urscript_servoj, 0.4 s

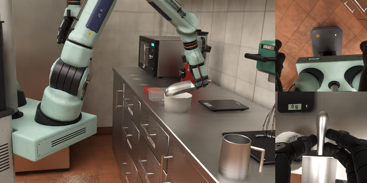R joints -28 17 -64 106 -1 37 88, 557 -536 168, 38 -14 -92, -71 -68 -19, 11, tips 0 -18 176, 15 17 178, -15 15 177. L joints -45 8 -8 105 -44 96 103, 403 71 314, 0 0 -100, 0 -100 0, 152, tips 0 92 177, 15 -91 178, -15 -91 178. Torso joints 521. Camera -732 -995 447, 83 50 -24, 53 -85 4
servoj([-0.4842, 0.2891, -1.1223, 1.8570, -0.0260, 0.6464, 1.5431]) # right
rq_move(236) # right
set_thumb([0.000, -0.018, 0.176]) # right
set_index([0.015, 0.017, 0.178]) # right
set_middle([-0.015, 0.015, 0.177]) # right
servoj([-0.7893, 0.1439, -0.1347, 1.8294, -0.7660, 1.6696, 1.7957]) # left
rq_move(0) # left
set_thumb([0.000, 0.092, 0.177]) # left
set_index([0.015, -0.091, 0.178]) # left
set_middle([-0.015, -0.091, 0.178]) # left
set_torso([0.521])

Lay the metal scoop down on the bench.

servoj([-0.3671, 0.3732, -1.1920, 1.8256, 0.0510, 0.8297, 1.6889]) # right
rq_move(255) # right
set_thumb([0.000, 0.003, 0.167]) # right
set_index([0.015, -0.001, 0.171]) # right
set_middle([-0.015, -0.003, 0.169]) # right
